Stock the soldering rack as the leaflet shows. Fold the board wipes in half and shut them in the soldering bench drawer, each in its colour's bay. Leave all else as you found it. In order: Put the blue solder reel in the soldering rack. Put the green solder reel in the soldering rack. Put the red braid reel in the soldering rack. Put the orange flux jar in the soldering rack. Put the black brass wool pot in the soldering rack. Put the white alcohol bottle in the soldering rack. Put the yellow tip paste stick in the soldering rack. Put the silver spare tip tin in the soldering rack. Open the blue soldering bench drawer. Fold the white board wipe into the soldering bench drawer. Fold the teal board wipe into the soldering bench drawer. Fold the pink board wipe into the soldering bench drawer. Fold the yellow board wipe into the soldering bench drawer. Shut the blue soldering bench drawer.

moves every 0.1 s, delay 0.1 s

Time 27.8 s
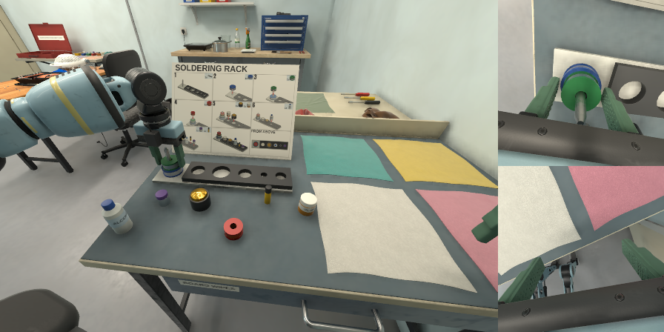C537 R602563285500600500594500465110e632540221 L444579361500600500598500482061e391534306 E520538

L500472500
L500469500
L500469499
L505472494
L512478488
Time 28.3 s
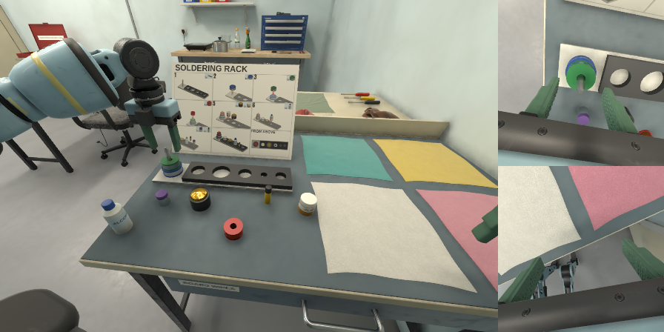C537 R602563285500600500594500465110e632540222 L444564360501600500598499482061e393529306 E520538

L522490479e503492500
L528501471500500500504
L531505467
L533506467
L534506467
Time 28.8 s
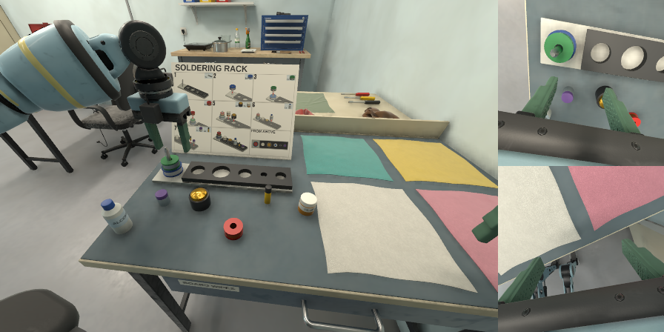C537 R602562285500600500594500465110e632540222 L457562346500600500598500482065e395527307 E520538

L534506466e513496506
L533506466e513496506
L533506466e516496507
L533505466e519496508
L533506466e522497509
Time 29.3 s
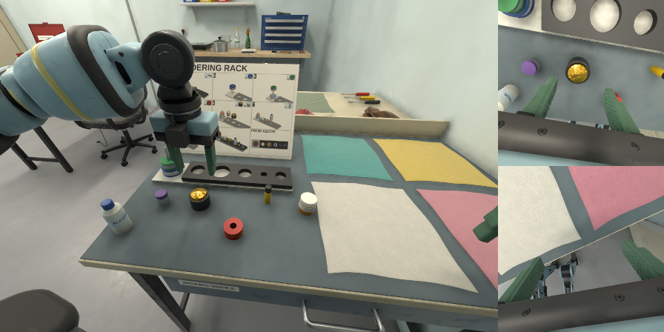C537 R602562285500600500594500465110e632540222 L475565328500600500598500482065e403525310 E520538

L532512468e523499509
L528519472e522501508
L521522479
L515522485
L510518489
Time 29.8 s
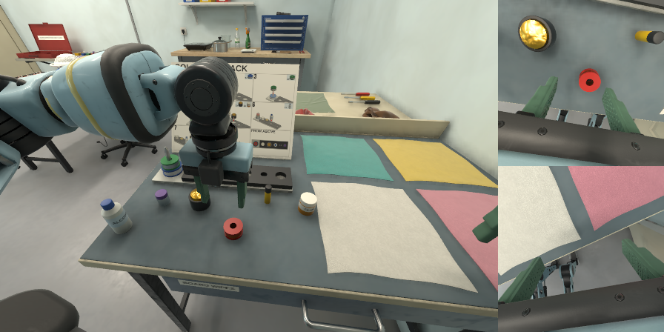C537 R602562285500600500594500465110e632540222 L490573313500600500598500482065e414526315 E520538

L507513492
hold
L501502499
hold
hold
L500507500500500500503
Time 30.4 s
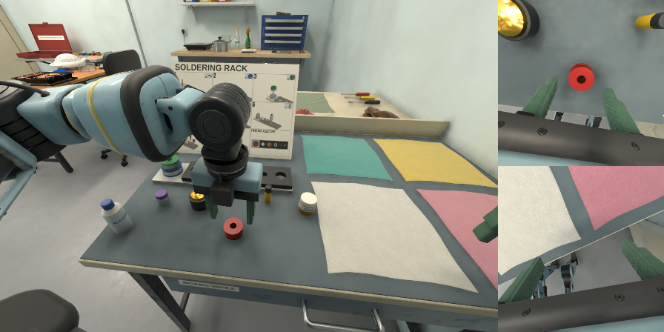C537 R602562285500600500594500465110e632540222 L492578310500600500598500482065e415528315 E520538

L500514500500500500494
L500520501500500500494
L500523501
L500521501500500500496
L500515500
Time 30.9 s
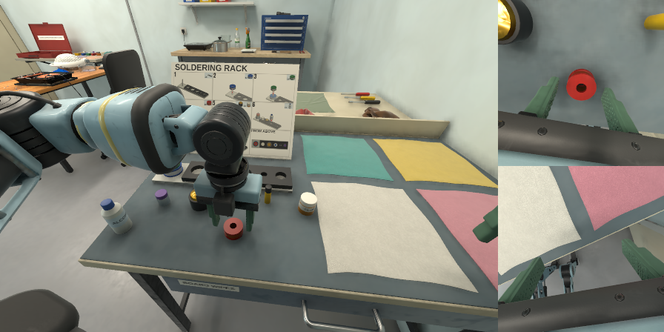C537 R602562285500600500594500465110e632540222 L492587311500600500598500482061e415533316 E520538

L500508500
hold
hold
L500499500500500500494
hold
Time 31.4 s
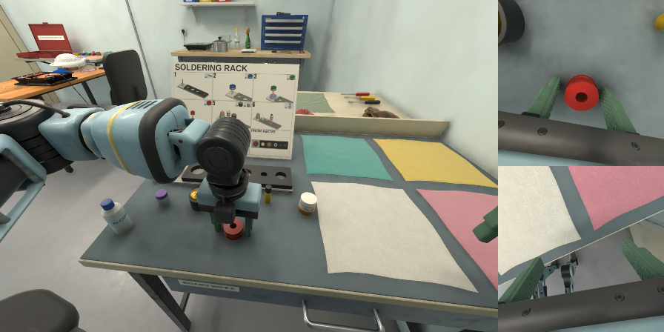C537 R602562285500600500594500465110e632540222 L492590311500600500598500482052e415534316 E520538

L500500500500500500494
hold
L500500500500500500494
hold
L500500500500500500494
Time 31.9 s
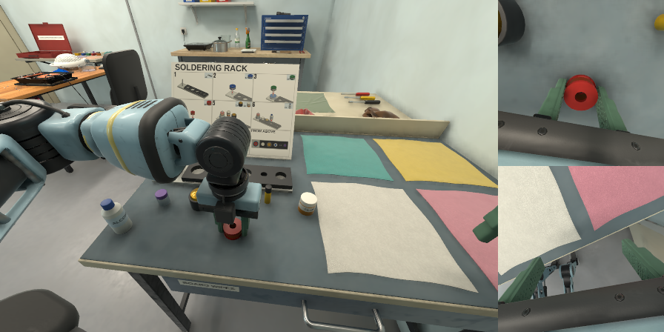C537 R602562285500600500594500465110e632540222 L492590311500600500598500482041e415534316 E520538

hold
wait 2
L500493501e499492499
L499485501
L498475502
L496468504
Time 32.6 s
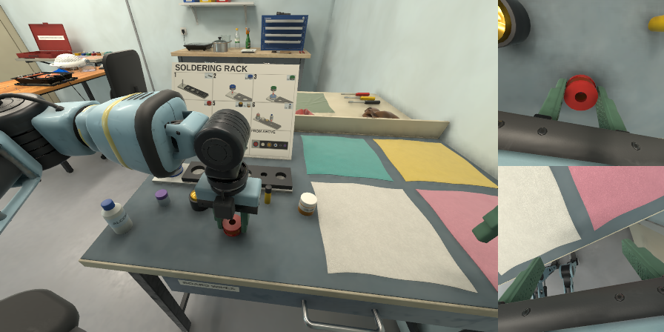C537 R602562285500600500594500465110e632540222 L492582312501600500598500482041e415531316 E520538

L493461508
L488459512
L478467521
L470479529e475494490
L466489534
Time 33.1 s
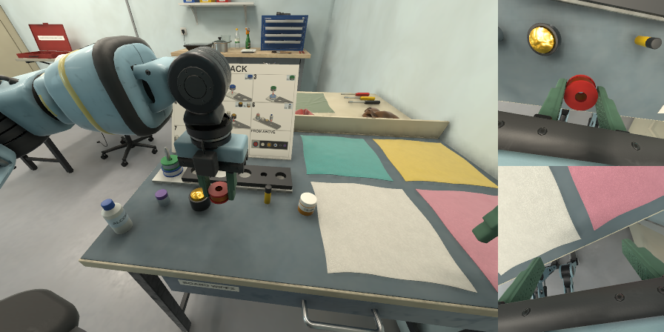C537 R602562285500600500594500465110e632540221 L481565322501600500598499482041e407525312 E520538

L464493536
L464495536
L464495537
L464496536
L464496536e486500492
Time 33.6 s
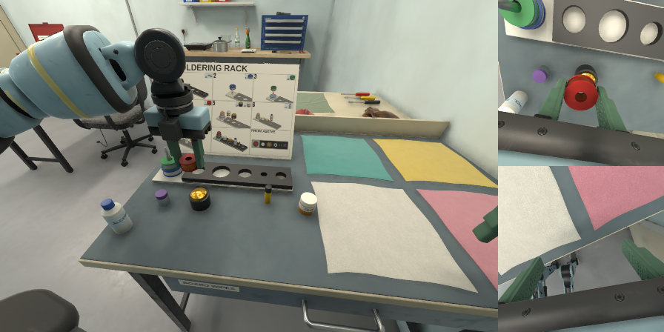C537 R602562285500600500594500465110e632540222 L461563342501600499598499482041e396527308 E520538

L465497535
L467497535
L471500530
L476501525
L483502518
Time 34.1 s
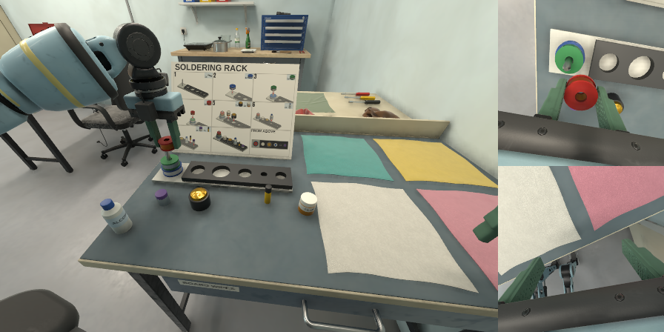C537 R602562285500600500594500465110e632540221 L447562357501600499598499482041e393528306 E520538

L488502512
L494501506
hold
hold
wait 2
L501503500
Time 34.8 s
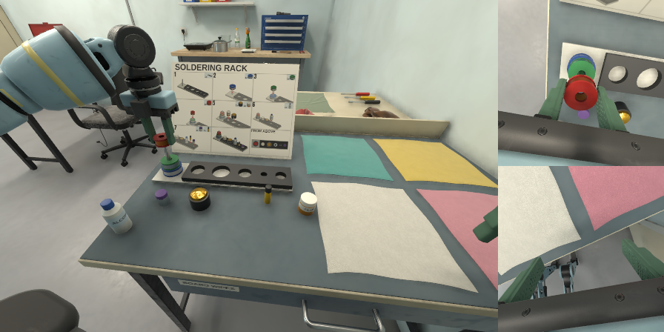C537 R602562285500600500594500465110e632540222 L443563360500600500598500482041e393529306 E520538

L502507500
L501509500
L500508501
L500508500
L500508500
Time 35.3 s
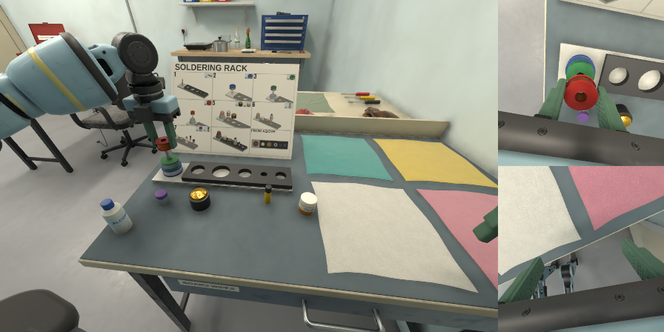C537 R602562285500600500594500465110e632540222 L444567360500600500598500482041e392530306 E520538

L500508500
L500508500
L500505500e499499499
L500502500e500498500
Le500499500
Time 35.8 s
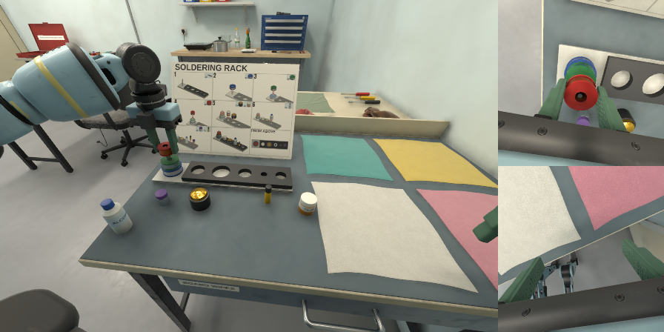C537 R602562285500600500594500465110e632540221 L444570361500600500598500482041e392531306 E520538

hold
L500500500
L500505500
L500511500
L500514500
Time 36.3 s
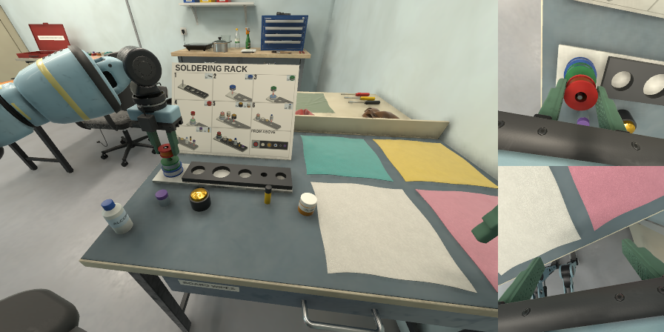C537 R602563285500600500594500465110e632540222 L444573361500600500598500482041e391532306 E520538

L500513500
L500508500
hold
hold
L500500500500500500515
L500500500500500500512
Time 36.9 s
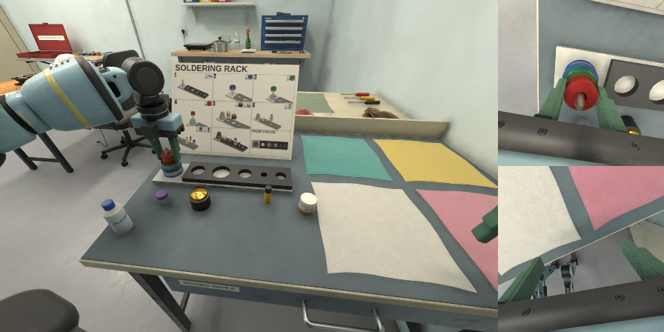C537 R602563285500600500594500465110e632540222 L444576361500600500598500482041e391534306 E520538

hold
hold
hold
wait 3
L500493500
L500485500
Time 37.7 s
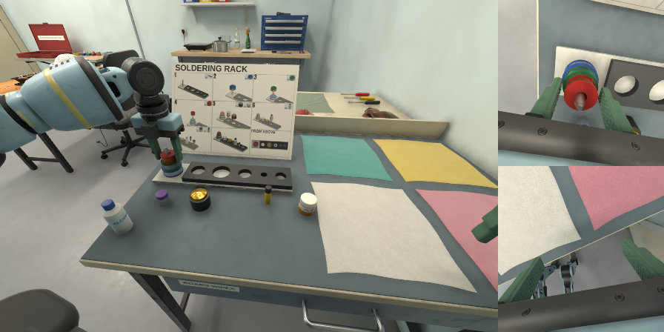C537 R602563285500600500594500465110e632540221 L444574361500600500598500482053e391534306 E520538

L500476500
L500470499e504487500
L504469497e507486502
L512473495500500500505e510485503
L526484490e514489506
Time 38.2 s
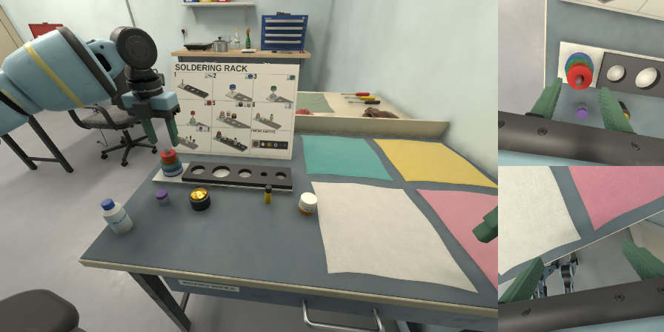C537 R602562285500600500594500465110e632540222 L446560359501600500598499482058e394526306 E520538

L538495485
L545503483
L548505482
L549504482
L548504483e528496510
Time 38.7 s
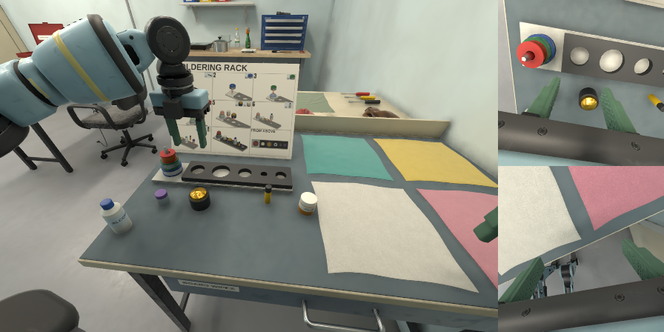C537 R602562285500600500594500465110e632540222 L470560350500600500598500482058e406525312 E520538

L548503483e530495509
L548503482500500500505e533493508
L548503482
L547502482500500500503
L548503482
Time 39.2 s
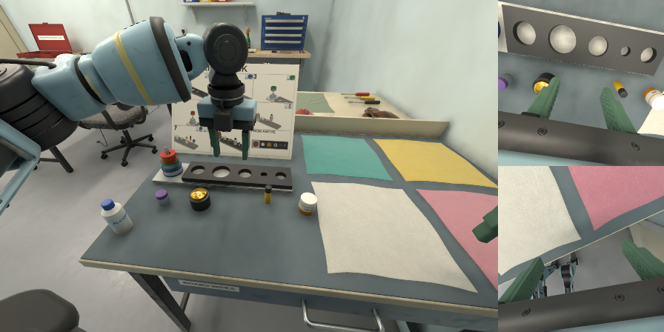C537 R602562285500600500594500465110e632540222 L498562339500600500598500482058e424523316 E520538

L548504482500500499504
L548504482e539496500
L548505482
L546509483
L543515484
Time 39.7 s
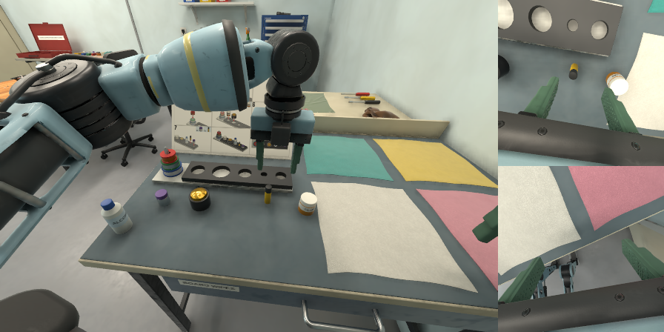C537 R602562285500600500594500465110e632540222 L521565331500600500598500482062e446522316 E520538

L536517487
L529516490500500500500
L520513493
L514509495
L507504498
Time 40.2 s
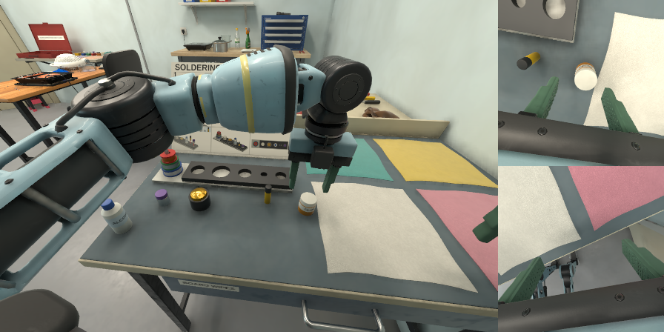C537 R602562285500600500594500465110e632540222 L536572325500600500598500482062e460526314 E520538

hold
hold
L500507500500500500503e498499500
L500515500500500500494
L500522500500500500494
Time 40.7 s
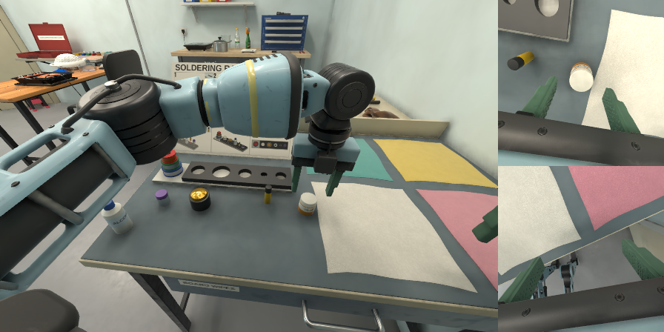C537 R602563285500600500594500465110e632540222 L536577326500600500598500482056e460527314 E520538

L500525500
L500522500500500500495
L500517501
L500509500
L500503500
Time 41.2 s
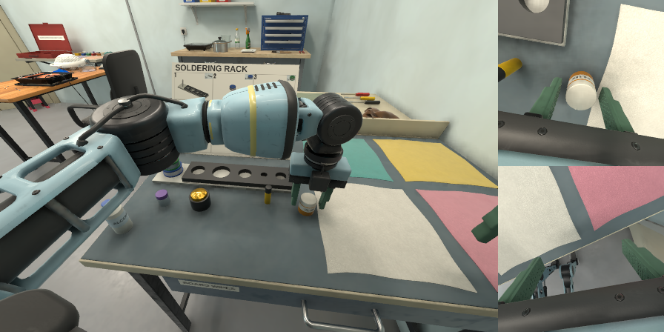C537 R602563285500600500594500465110e632540222 L536586326500600500598500482054e460533315 E520538

hold
L500500500500500500494
hold
L500500500500500500494
hold
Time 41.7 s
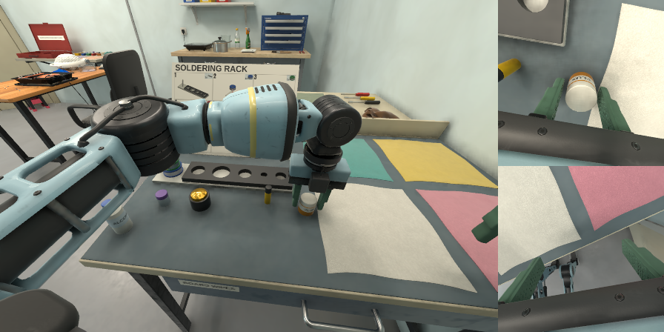C537 R602563285500600500594500465110e632540222 L536586326500600500598500482042e460533315 E520538

L500500500500500500494
hold
L500500500500500500494
hold
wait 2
L499493500
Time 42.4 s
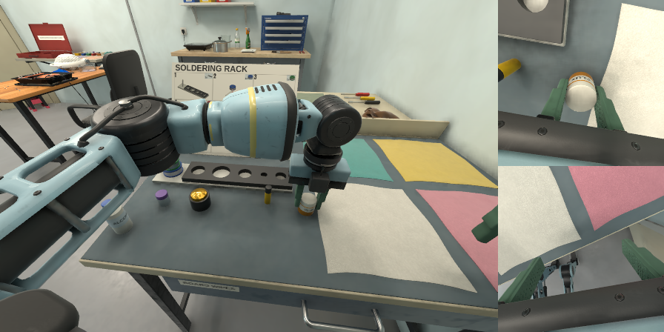C537 R602563285500600500594500465110e632540222 L536586326500600500598500482037e460533315 E520538

L499484500
L498474500
L496468501e498482498
L489463505e491478498
L480464509
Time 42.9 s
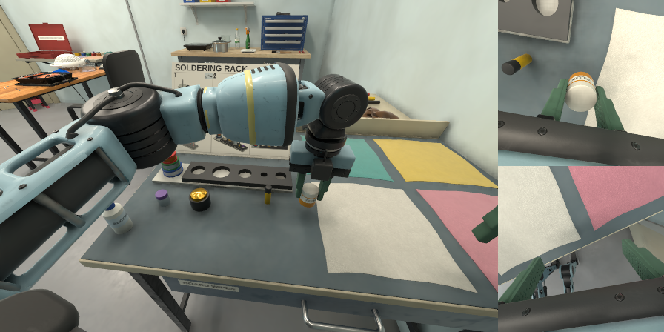C537 R602562285500600500594500465110e632540222 L535574326500600500598500482037e458525314 E520538

L468476515
L458491519500499500500
L454498521
L453501521500499500500e458502504
L454502520499498501500e461500501
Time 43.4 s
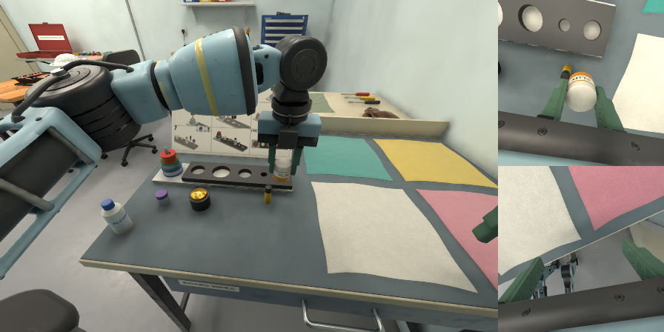C537 R602562285500600500594500465110e632540221 L512566336501600500599499483037e438524317 E520538

L454501520
L454500521500499500500
L453501521
L453501521500499500500
L454501520e468502493
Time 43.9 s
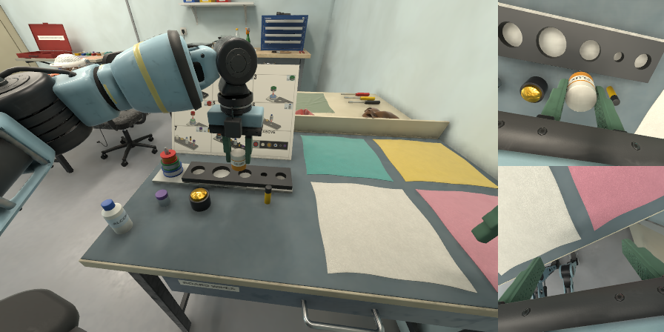C537 R602563285500600500594500465110e632540221 L490566346501600500599499485037e418526316 E520538

L454502520500499501500
L456503519
L464509516500499500500
L473515511
L482516507
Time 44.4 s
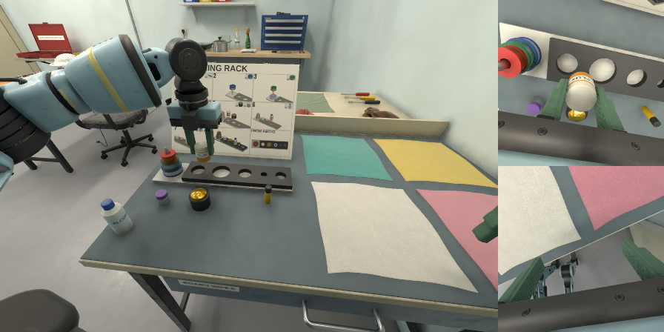C537 R602562285500600500594500465110e632540222 L468569356501600499599499487037e405529312 E520538

L488513505
hold
L498502501
L500500500
hold
hold
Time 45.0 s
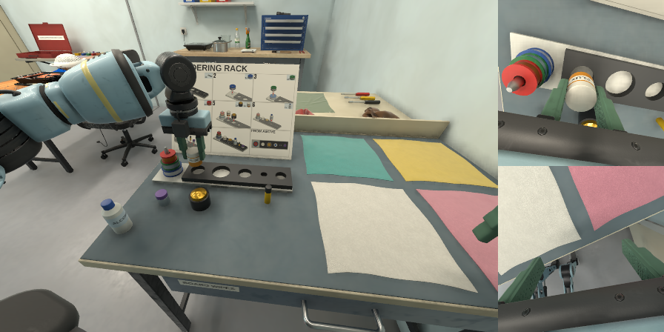C537 R602562285500600500594500465110e632540222 L463574358500600500599500487037e403531312 E520538

L501504500
L501509500
L501511500
L500510500
L500508500e498500499
L501508500
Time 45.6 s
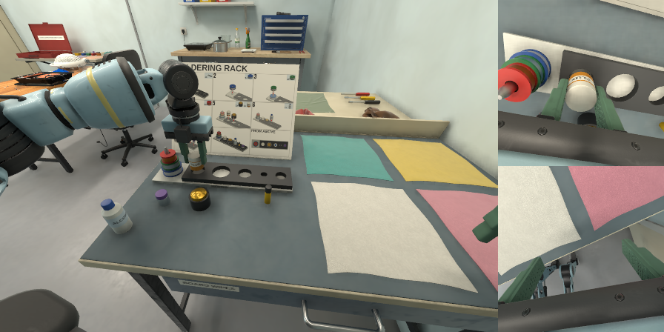C537 R602562285500600500594500465110e632540222 L463578358500600500599500487037e402533312 E520538

L501507500
L500507500
L500507500
L500507500
hold
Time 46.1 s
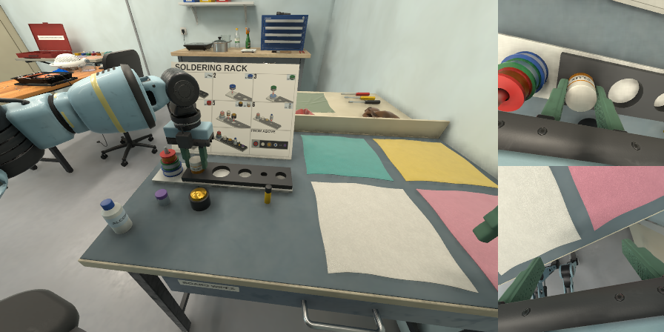C537 R602562285500600500594500465110e632540222 L464582358500600500599500487037e402534312 E520538

L500501500
hold
hold
L500500500500500500514
L500500500500500500510
hold
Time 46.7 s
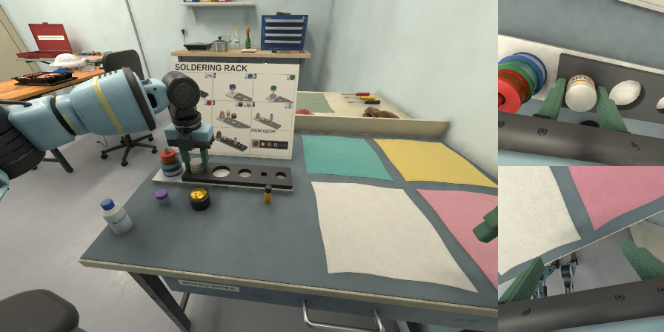C537 R602562285500600500594500465110e632540222 L464583358500600500599500487047e402534312 E520538

hold
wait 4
L500494500
L500487500
L500480500
L501476499500500500504
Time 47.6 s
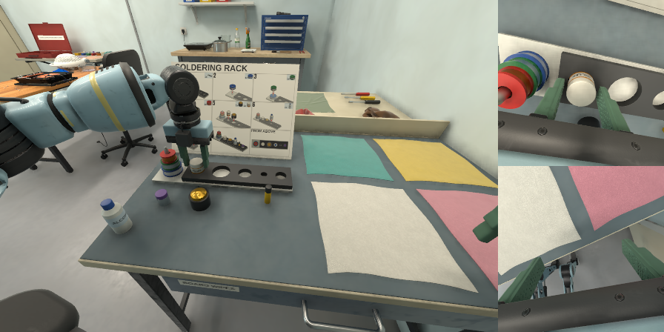C537 R602562285500600500594500465110e632540222 L464578358500600500599499487047e402533312 E520538

L502475494
L503479486500500500510
L505490474e492493495
L508498465500500500509e489495494
L510502461
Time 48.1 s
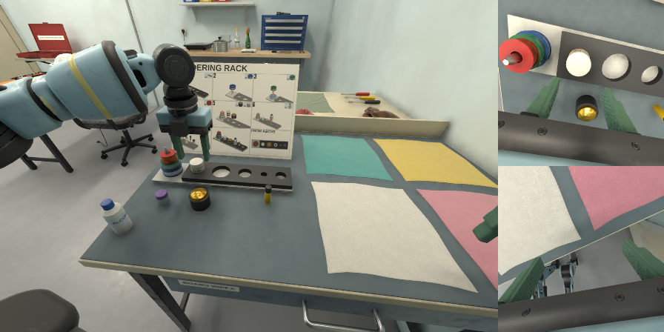C537 R602562285500600500594500465110e632540222 L466570348500600500599500487069e400529310 E520538

L510504461
L508508467
L506510476
L504511484
L503510490499500500505
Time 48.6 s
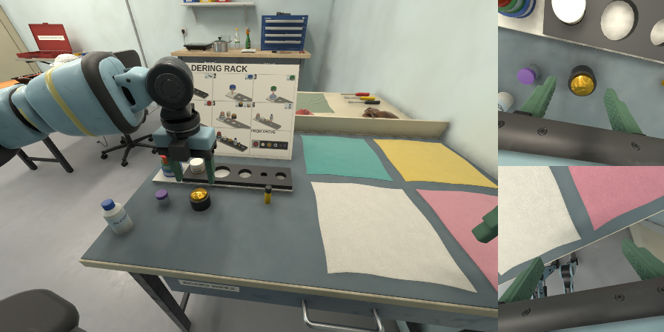C537 R602563285500600500594500465110e632540222 L470574332500600500599500487069e397531309 E520538

L502506495
hold
L500500500500500500497
hold
hold
